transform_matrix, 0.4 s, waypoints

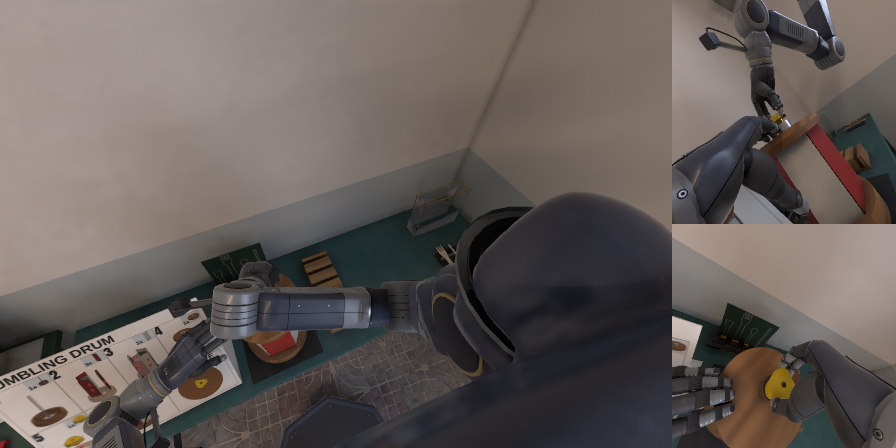R 411 -48 277, 1 1 -100, 88 -48 0, 35, tips 14 22 124, 24 76 125, 6 68 125, -10 43 56, -22 42 51. L 386 59 194, 14 -79 -59, -10 59 -80, 96, tips 15 12 123, 21 -105 124, 4 -106 125, -12 -107 122, -28 -104 102. Base. Camera 93 -42 887, 50 -34 -79, -56 -83 0
right matrix: 0.476 0.880 0.008 0.411 0.880 -0.476 0.009 -0.048 0.012 0.003 -1.000 0.277; gripper: 0.035; thumb: 0.014 0.022 0.124; index: 0.024 0.076 0.125; middle: 0.006 0.068 0.125; ring: -0.010 0.043 0.056; little: -0.022 0.042 0.051
left matrix: -0.985 -0.097 0.143 0.386 -0.172 0.587 -0.791 0.059 -0.007 -0.804 -0.594 0.194; gripper: 0.096; thumb: 0.015 0.012 0.123; index: 0.021 -0.105 0.124; middle: 0.004 -0.106 0.125; ring: -0.012 -0.107 0.122; little: -0.028 -0.104 0.102
base: 0.000 0.000 0.000

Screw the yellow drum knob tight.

right matrix: 0.487 0.874 -0.001 0.410 0.874 -0.487 0.001 -0.048 0.000 -0.001 -1.000 0.275; gripper: 0.020; thumb: 0.017 0.035 0.122; index: 0.023 0.069 0.124; middle: 0.005 0.062 0.123; ring: -0.010 0.043 0.055; little: -0.021 0.042 0.051
left matrix: -0.985 -0.106 0.136 0.385 -0.172 0.604 -0.778 0.058 0.000 -0.790 -0.614 0.187; gripper: 0.088; index: 0.020 -0.090 0.128; middle: 0.005 -0.097 0.126; ring: -0.013 -0.106 0.122
